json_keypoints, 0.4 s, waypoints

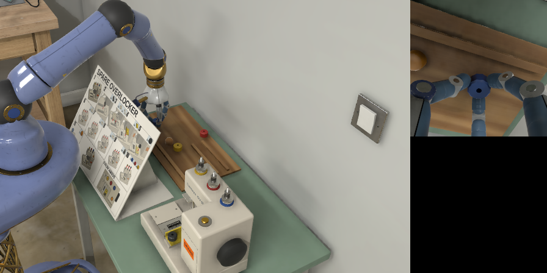R 571 66 46, 1 0 -100, 43 90 0, 24, tips 0 -20 146, 17 10 146, -17 10 146. Base. Camera -288 -1024 1037, 57 56 -61, 72 -69 4
{"arm": {"points": [570.2, 66.0, 165.7, 561.5, 45.9, 45.7, 580.3, 85.3, 45.7], "thumb": [0.0, -20.0, 146.3], "index": [17.5, 10.2, 146.2], "middle": [-16.6, 9.7, 146.0]}, "base": [0.0, 0.0, 0.000]}

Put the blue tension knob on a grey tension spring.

{"arm": {"points": [571.4, 65.2, 177.8, 565.7, 51.9, 57.8, 578.0, 77.6, 57.8], "thumb": [0.0, -12.0, 143.3], "index": [8.5, 4.3, 142.2], "middle": [-7.7, 4.5, 142.0]}}
